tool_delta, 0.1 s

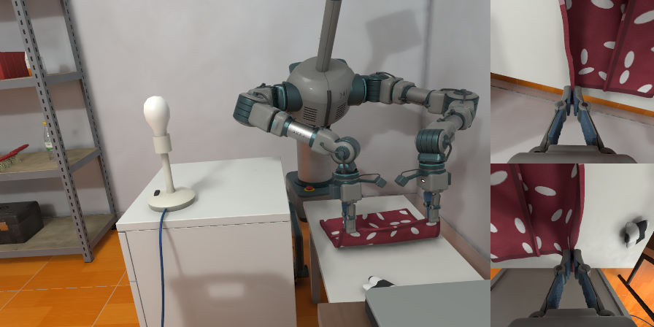R 247 499 858, 2 99 -13, 11 -13 -99, 4. L 490 503 887, 2 99 -12, -11 13 99, 3. Base. Camera 1031, -3 32 95, 100 9 0

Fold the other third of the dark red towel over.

R501464476493500500496 L500535477507501500498 B500500500
